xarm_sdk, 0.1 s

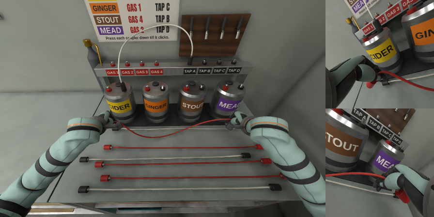R 536 -297 107, 27 18 -95, 90 -40 18, 0, tips 11 49 101, 18 36 103, 3 38 105. L 537 194 114, 27 -17 -95, -89 -41 -17, 0, tips 10 -42 104, 17 -36 103, 3 -40 105. Base. Head 0 32. Camera 215 -20 532, 70 1 -71, 0 -100 -2
right.set_servo_cartesian([536.1, -297.1, 107.0, 169.4, -15.4, 68.8])
right.set_gripper_position(0)
right.move_thumb(11.2, 48.9, 101.2)
right.move_index(17.8, 36.4, 103.2)
right.move_middle(3.2, 38.2, 105.4)
left.set_servo_cartesian([536.8, 194.5, 113.5, -169.6, -15.4, -68.1])
left.set_gripper_position(0)
left.move_thumb(10.5, -42.0, 103.6)
left.move_index(17.3, -35.6, 102.9)
left.move_middle(3.4, -40.0, 105.1)
base.move(0.0, 0.0, 0.0)
head.move(-0.1, 31.9)

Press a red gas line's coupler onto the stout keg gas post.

right.set_servo_cartesian([534.3, -300.3, 101.2, 170.2, -12.0, 71.1])
right.set_gripper_position(4)
right.move_thumb(18.2, 77.4, 81.3)
right.move_index(13.8, 14.9, 89.0)
right.move_middle(4.9, 24.7, 96.7)
left.set_servo_cartesian([535.6, 198.0, 108.3, -170.4, -11.7, -70.4])
left.move_thumb(19.0, -77.8, 79.2)
left.move_index(14.4, -15.8, 89.5)
left.move_middle(5.2, -26.9, 96.2)
